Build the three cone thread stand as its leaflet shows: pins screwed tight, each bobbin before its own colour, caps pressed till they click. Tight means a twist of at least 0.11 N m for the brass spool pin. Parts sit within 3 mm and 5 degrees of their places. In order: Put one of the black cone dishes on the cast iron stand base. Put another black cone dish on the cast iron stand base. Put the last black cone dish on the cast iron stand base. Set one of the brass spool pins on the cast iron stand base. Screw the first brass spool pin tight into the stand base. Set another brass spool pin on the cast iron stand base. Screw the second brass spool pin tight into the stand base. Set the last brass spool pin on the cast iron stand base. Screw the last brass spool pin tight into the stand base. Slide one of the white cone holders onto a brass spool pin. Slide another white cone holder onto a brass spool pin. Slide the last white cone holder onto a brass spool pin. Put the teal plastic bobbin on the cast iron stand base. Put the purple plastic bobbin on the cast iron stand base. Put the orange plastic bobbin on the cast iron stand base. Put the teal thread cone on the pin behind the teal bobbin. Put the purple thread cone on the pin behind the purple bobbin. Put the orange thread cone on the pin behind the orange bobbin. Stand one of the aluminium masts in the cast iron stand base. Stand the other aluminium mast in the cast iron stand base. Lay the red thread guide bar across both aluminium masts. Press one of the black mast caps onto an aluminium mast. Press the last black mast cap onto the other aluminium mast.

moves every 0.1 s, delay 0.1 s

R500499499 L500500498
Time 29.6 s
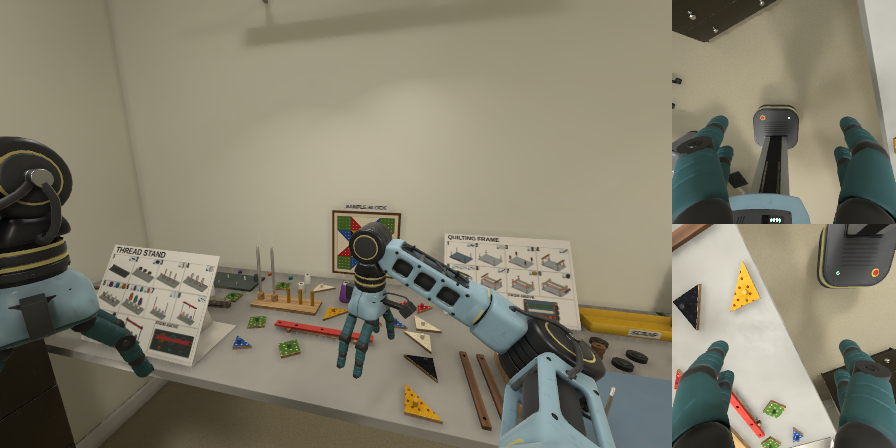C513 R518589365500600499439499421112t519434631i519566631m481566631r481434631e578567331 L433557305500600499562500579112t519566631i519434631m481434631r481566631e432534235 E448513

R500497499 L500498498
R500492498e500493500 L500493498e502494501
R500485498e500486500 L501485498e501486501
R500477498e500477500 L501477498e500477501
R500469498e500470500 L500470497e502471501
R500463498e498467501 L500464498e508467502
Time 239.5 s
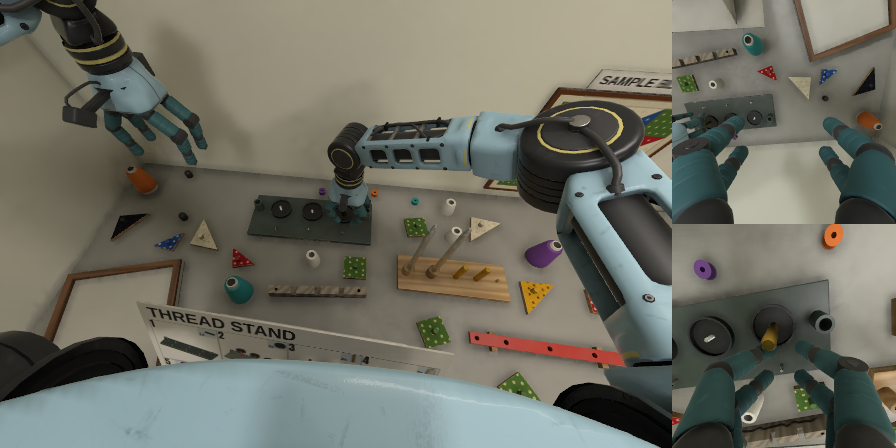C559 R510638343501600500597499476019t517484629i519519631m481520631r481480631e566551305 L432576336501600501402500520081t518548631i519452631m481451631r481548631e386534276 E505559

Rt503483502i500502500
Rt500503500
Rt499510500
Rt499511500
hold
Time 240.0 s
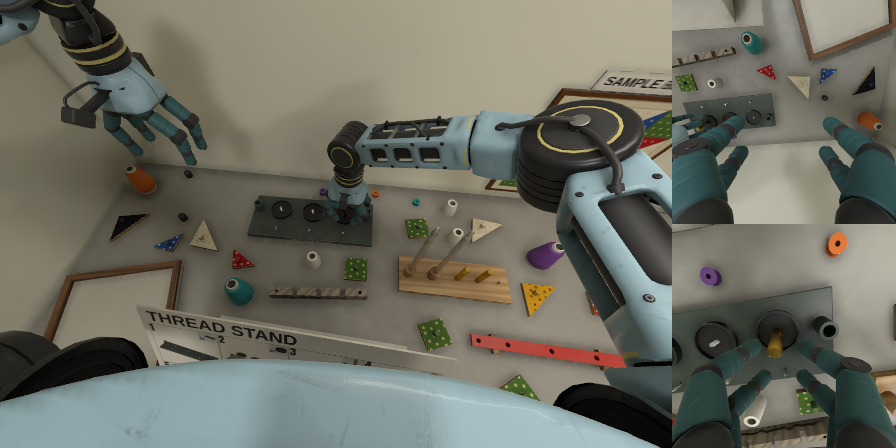C559 R510638344501600500597499477032t519474631i519522631m481522631r481478631e567551303 L432577335501600501402501520081t518548631i519452631m481451631r481548631e387534274 E505559

hold
hold
Rt499502499
hold
hold
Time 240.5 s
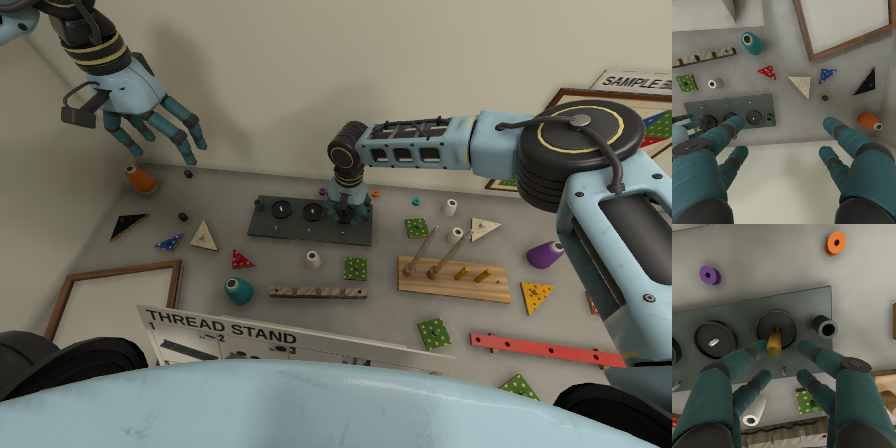C559 R510638344501600500597499477028t518478631i519522631m481522631r481478631e566551304 L432577335501600501402501520081t518548631i519452631m481451631r481548631e387534274 E505559

R499499500
R497499502
R495498504
R495498504
R496498503
Rt500499500
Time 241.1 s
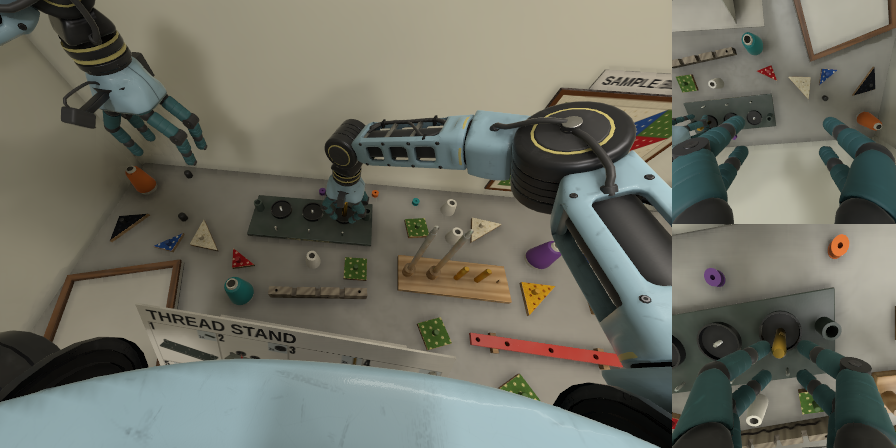C559 R508638345501600500597499477027t518479631i519522631m481522631r481478631e564551304 L432577335501600501402501520081t518548631i519452631m481451631r481548631e387534274 E505559

hold
hold
hold
R502499499500493500500
R504499499500484500500
R506500499500471500500
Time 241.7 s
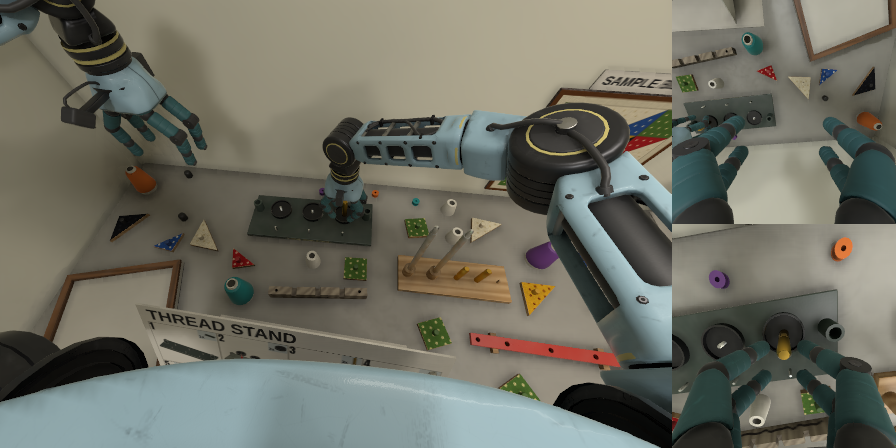C559 R508637345501600500598499480028t518478631i519522631m481522631r481478631e564552304 L432577335501600501402501520081t518548631i519452631m481451631r481548631e387534274 E505559

R508500499500461500500
R509500500500455500500
R509500500500452500500e504501500
R509499501500451500500
R508499502500450500500
